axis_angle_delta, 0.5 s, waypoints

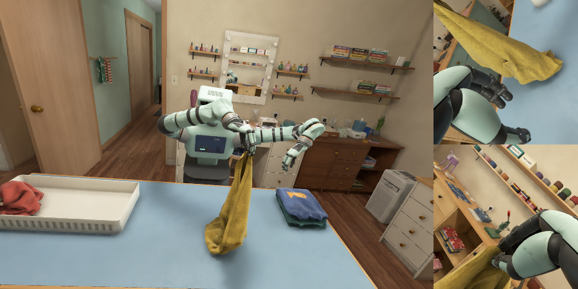R 664 95 1241, 47 25 -85, 75 39 53, 0, tips 14 36 103, 18 47 106, 4 43 104. L 491 339 1101, 0 0 -100, -59 80 0, 39, tips 13 -14 105, 18 -66 105, 3 -65 105. Base. Camera 1231 -78 1514, -91 10 -41, 6 99 11

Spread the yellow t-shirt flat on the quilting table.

right position: -4.2 -1.6 6.8; rotation: 0.16 -0.20 0.97 16.5; thumb: 0.5 3.5 -2.3; index: -0.2 -2.7 -1.5; middle: 0.0 -1.1 -0.6
left position: 0.0 0.0 0.0; rotation: 0.66 0.46 0.59 1.0; gripper: 3.8; thumb: 0.0 0.0 0.0; middle: 0.0 0.0 0.0
base: 0.0 0.0 0.0
